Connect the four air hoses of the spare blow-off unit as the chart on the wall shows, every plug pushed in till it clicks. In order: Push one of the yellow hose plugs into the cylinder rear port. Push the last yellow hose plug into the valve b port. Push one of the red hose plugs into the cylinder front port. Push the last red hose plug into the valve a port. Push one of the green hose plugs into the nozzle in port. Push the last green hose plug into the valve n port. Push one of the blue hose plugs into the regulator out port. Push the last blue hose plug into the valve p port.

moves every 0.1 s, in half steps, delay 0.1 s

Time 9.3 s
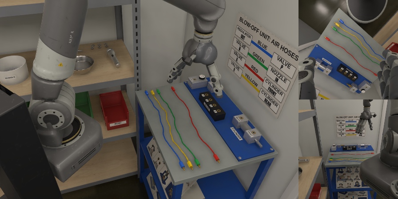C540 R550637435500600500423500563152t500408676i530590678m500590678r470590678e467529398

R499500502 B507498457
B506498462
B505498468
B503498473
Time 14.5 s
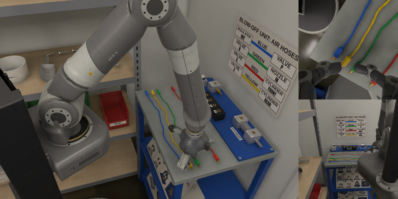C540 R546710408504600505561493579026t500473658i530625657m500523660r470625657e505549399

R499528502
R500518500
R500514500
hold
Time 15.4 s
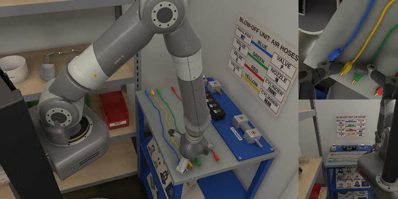C540 R546716408503600504561495579026t500475657i530625656m500523660r470625656e510554400

hold
Rt500503501m500495500
Rt500499501m500500501
R501496503t500501500i500498502m500495498r500498502
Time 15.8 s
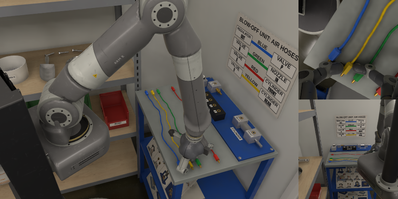C540 R546716408503600504561495579018t500478657i530625656m500519660r470625656e510554400

R501488503500502500500t500502499i500497503m500495497r500496503
R501472503i500496503m500494498
R503458503503504499500t500503499i500497503m500496499r500497503
R508452512511516494500t500503499i500497502m500496499r500494504
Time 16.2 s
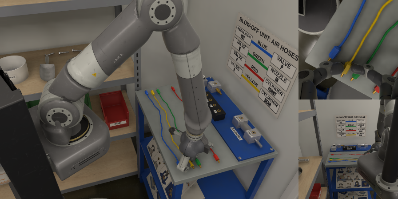C540 R546712409503600504562495579013t500479657i530622659m500515658r470621660e508552401

R515452525519528491500t500504499i500494505m500495498r500493506
R523452537523538488500t500505499i500493505m500494498r500493506
R530454549523546488500i500492506m500494498r500492505
R536456556523550488500t500506498m500492496r500497502
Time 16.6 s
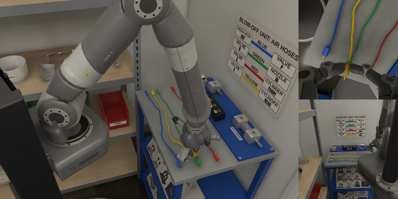C540 R549702414511598515575482563009t500481657i530616664m500513659r470616665e501545393

R536458560521550488500t500506498i500495503m500491496
R534460564518550484500t500507497m500490495r500498501
R535464567516550483500t500507497m500488494r500497501
R538468566517548482500t500508496m500487493
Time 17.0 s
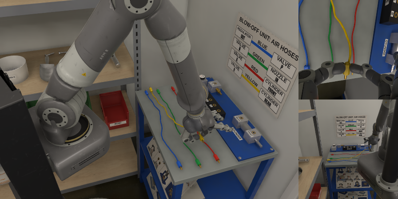C540 R558692428529593522590466526008t500482657i530609668m500513659r470611667e495541392

R539472564519546478500m500486493
R539474560520544476500t500509496m500486492
R538476561523542473500
R533480561528540473500t500510495i500499501m500485491r500499501
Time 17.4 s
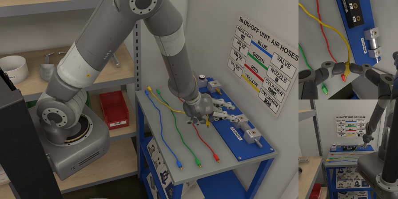C540 R568685443553583519585450482007t500482658i530609668m500512660r470609668e499544392

R531482556530540472500e553544494
R528484555531538470500t500510494i500497502m500483490r500498502e557550506
R526488554533536471500e558556522
R530490554535534472500t500511493i500497502m500482488r500497502e558560531
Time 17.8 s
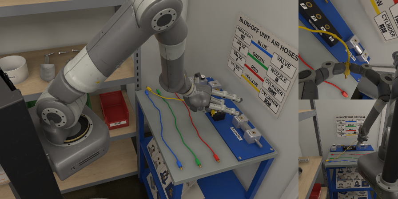C540 R574681454571568517566443451007t500482658i530608669m500512660r470608669e507551392

R537492550535534472500e557566539
R543496540535534472500t500512493i500498501m500481487r500497502
R549500533537534473500
R552510521538534475500t500513492i500497501m500479486r500497501
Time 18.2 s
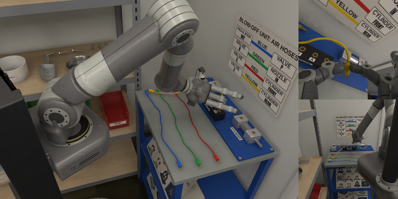C540 R583678464587548511537450422007t500482658i530605671m500512660r470605671e519564401

R552518511537534477500
R554524503537534477500t500514491i500498501m500478485r500498501e539586535
R554526496535536476500e534586531
R551526495531534481500t500515491i500498501m500477484r500498501
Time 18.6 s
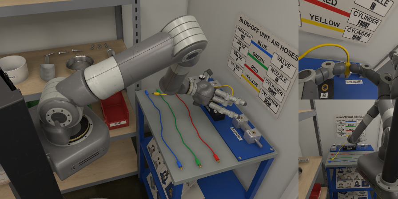C540 R596682467595530495503476403006t500482658i530602672m500512660r470602673e530586411

R546526495529532485500
R540522494524528487500t500517490i500497502m500475484r500497501
R536518492518522490500
R536514492511512494500t500518489i500497502m500474482r500498501
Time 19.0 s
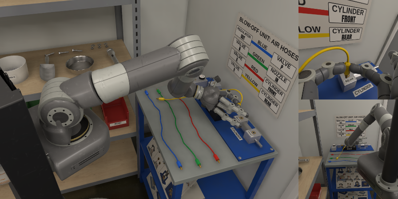C540 R605686465595522480480495402006t500483658i530600673m500512660r470600674e532596416

R535512492t500519488i500497501m500472481r500498501
R520508494
Ri500498501m500471480r500497502
hold
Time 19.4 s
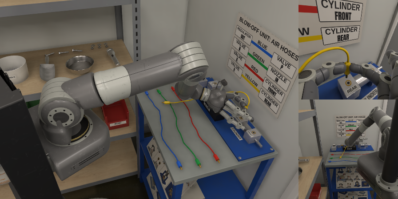C540 R612689464595521475475500403006t500483659i530596675m500512661r470597675e533601417

hold
R501516494e505516494
R501530489
R500528491
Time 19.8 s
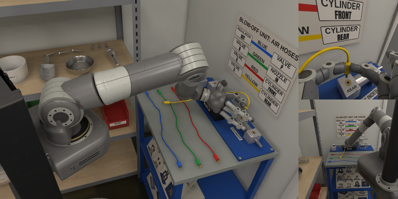C540 R612692463595521476475500403006t500483659i530596676m500512661r470595676e534604416

R499518497
R500512500
R500510500
R498510499
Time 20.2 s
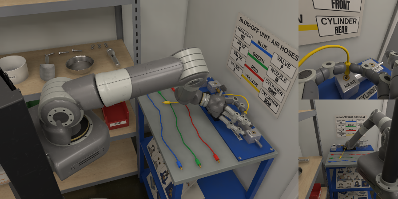C540 R612695462595521476475500403006t500483659i530596676m500512661r470595676e534606417

R496508500
R494508499
R491510500
R488510501
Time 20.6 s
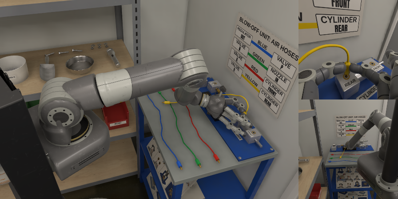C540 R612696462595520476475500403005t500483659i530596676m500511661r470595676e534607417

R488510503
hold
hold
hold
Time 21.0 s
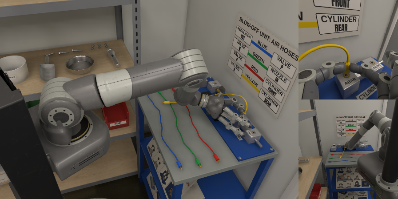C540 R611697462595520475475501403005t500483659i530596676m500511661r470595676e534607417

R488510501500500509500
R486510502502500514500
R486512502504500515500t500520486i500499500
R487516500503500517500
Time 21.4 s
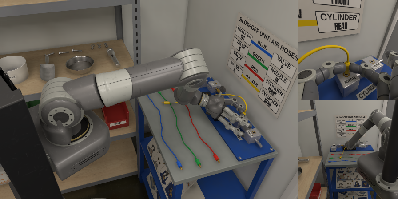C540 R611697462594524475475500403005t500483660i530596676m500511661r470595676e534606417

R488518501503500517500
R488522501504500515500
R487526500
R487530500
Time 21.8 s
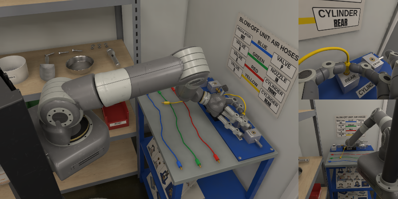C540 R610698462592532476474501403006t500483660i530595676m500511662r470595676e534603414

hold
hold
hold
R491512500t500511493m500484490
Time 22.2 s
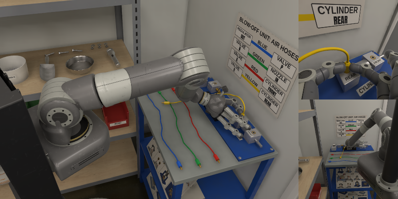C540 R610699463592532476475501403006t500482660i530595676m500512662r470595676e534604414

R496504500t500499500m500499500e502498492
R497502501t500498500m500501500
Rt500497500m500503500
R497500501t500496500m500504500
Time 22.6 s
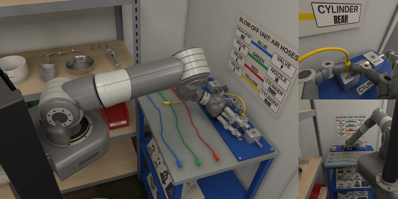C540 R610699463591534476475500403008t500481660i530595676m500512662r470595676e534604413

R493498501t500493499i500509496m500509499r500508496
R480492504t500493499i500517491m500510499r500517491
R468486507t500496499i500517490m500508499r500519489
R454468514501500507500i500516489m500504499r500516489
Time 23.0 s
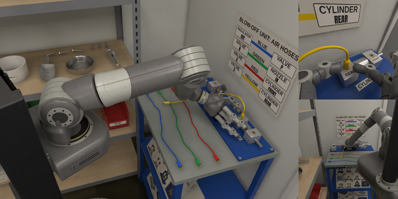C540 R607698463591534477475500403024t500475659i530606671m500521661r470606671e534602414

R440448521503500517500t500500499i500514490r500512490e486438487
R425436525506500531500i500510492r500510492e480418471
R412436530507502543500i500506495r500507494e476416465
R399456542510502546500i500503497r500504497e479436473
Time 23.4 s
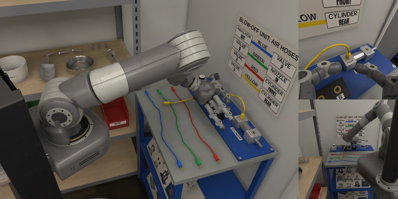C540 R592687468584550478475499403027t500474658i530622660m500524660r470622659e531589411

R393482552511500549500e484462486
R396500558509500548500e493484497
R399510557509502548500e501502503
R396514560510502551500e505510504
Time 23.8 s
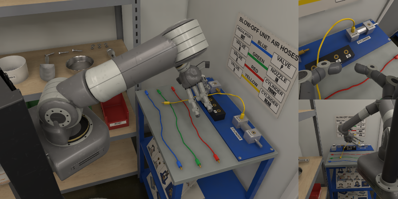C540 R568684479561577483476497403027t500474658i530624657m500524660r470625657e527579407

R388516561510500551500e507520508
R387516558511500549500e511528509
R393518557511500549500e516538509
R412534548510500546500e521554507
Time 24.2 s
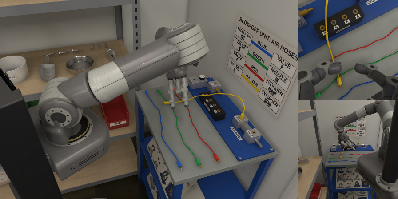C540 R543688492529595489476496403027t500474658i530624657m500524660r470624657e529583409

R435552536510500542500e523568502
R459562523507500532500e523574497
R479564512505500522500
R490556507505500513500
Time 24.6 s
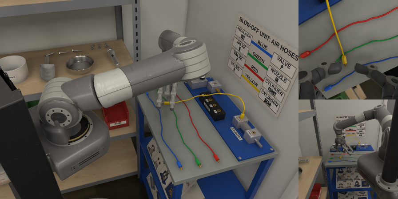C540 R530701499501600494478494403027t500474658i530624657m500524660r470624657e534599411

R497542503
R500522500
R498506499500500500500
hold
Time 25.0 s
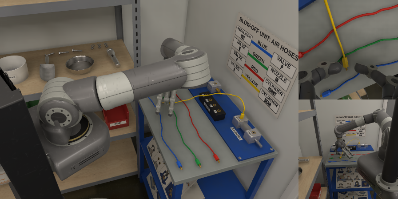C540 R529707500499600495478495403027t500474658i530624657m500524660r470624657e535604411

R500500500
R500500500500498500500
R499500502500492500500
R501498503500482500500
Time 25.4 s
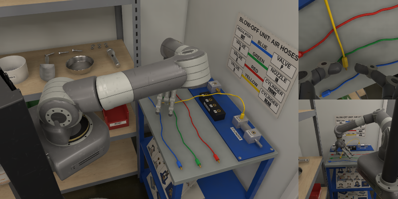C540 R529707500499600495479495402027t500474658i530624657m500524660r470624657e535603411

R498500504500472500500e503516499
R498500504500464500500
R499502502498460499500
R498500504498460499500e503516499
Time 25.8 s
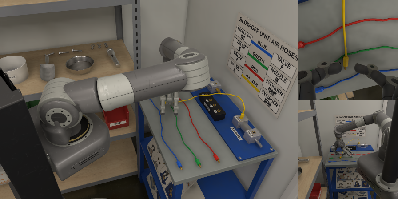C540 R529707501500600495503495400027t500474658i530624657m500524660r470624657e535606411

R498502504500462500500
R499502502500462500500
R499502502498460499500e503520499
R498502504498462499500
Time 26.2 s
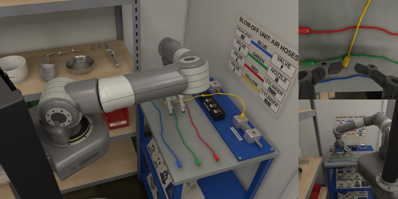C540 R529707501502600494533494406027t500474658i530624657m500524660r470624657e536610411

R498502504500468500500
R499502502500476500500
R498514499500488500500
R498526499
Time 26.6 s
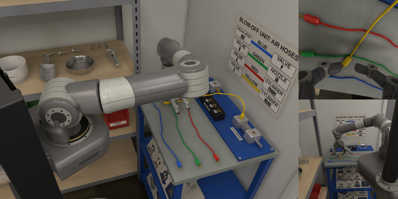C540 R528708502504600494553493416027t500474658i530624657m500524660r470624657e536613411

R500528500500500500500e501522503
R502524501e501526503
R503520499e501514498
R501514498e501510498
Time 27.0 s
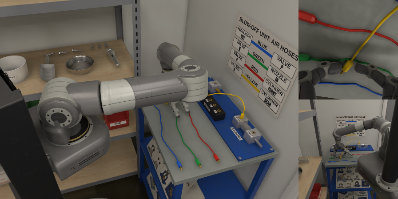C540 R529715502503600494554493416027t500474658i530624657m500524660r470624657e536618412

R500506500e500504500
hold
hold
Rm500499500
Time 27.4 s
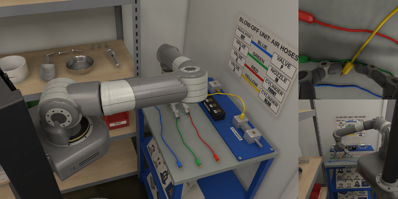C540 R529715502504600494554493416027t500474658i530624657m500524660r470624657e536618411

Rt500504500m500496500
Rt500505500m500495500
R500500500m500495500
R500494500t500503500m500495500
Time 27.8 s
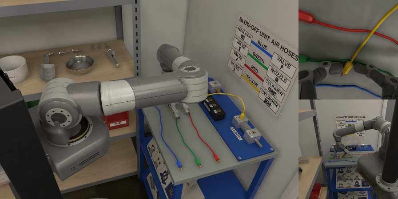C540 R529715502504600494554493416019t500478658i530624657m500521660r470624657e536618412

R500486500t500503500m500495500
R500470500501500498500t500503500m500495500
R502454501501502494500t500503500m500495500e498468499
R509442495502510481500t500504500m500495500e495444496
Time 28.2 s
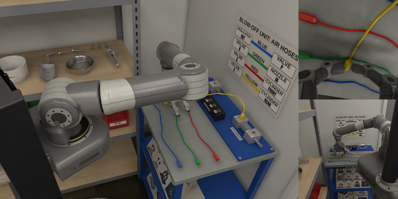C540 R529710502505600495554493416012t500480658i530624657m500515660r470624657e536615411

R518434489504518467500t500504500m500495500e490422498
R534430483507522457500t500504500m500495500e483408499
R548434476507524451500t500504500m500495500e478410505
R561448468506526448500t500505500e475422511
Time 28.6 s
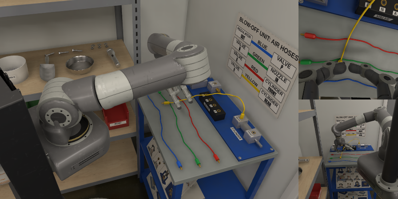C540 R535695499531595497538484409002t500484658i530624657m500510660r470624657e534600410

R568460467505526450500t500505500e474436519
R572472467505526450500t500505500e476454529
R575478466506526448500t500503498i500499501m500494497r500499501e478468538
R576482464506526448500t500509493i500495504m500483489r500495504e479480545
